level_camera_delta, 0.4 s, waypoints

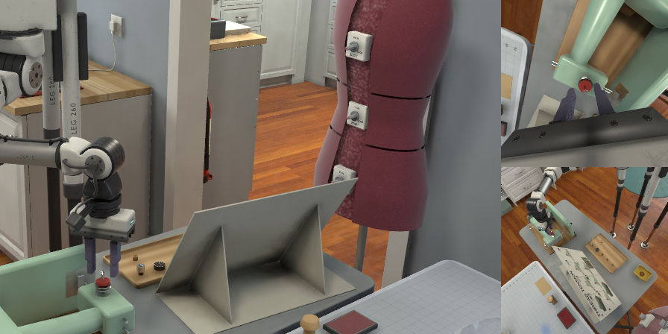R -231 734 1289, 0 100 0, -98 0 18, 34. Base. Camera 901, 3 37 93, 100 -7 0

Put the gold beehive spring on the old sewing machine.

R515455540500500500500
